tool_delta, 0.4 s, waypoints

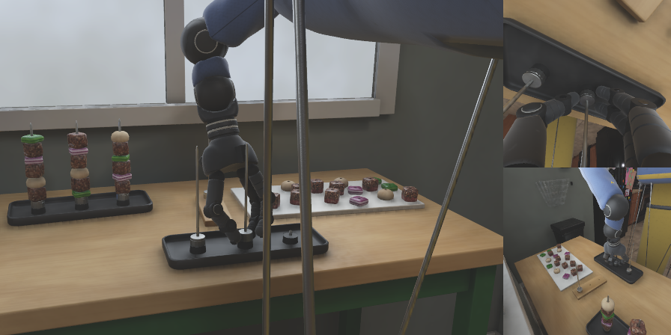R -7 374 943, 23 93 -29, 77 1 64, 27, tips 0 -25 177, 15 24 178, -15 24 178. Camera 414, 0 26 97, 100 -2 0

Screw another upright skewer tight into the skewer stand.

R499500500499499500476t500520492i500485495m500486495
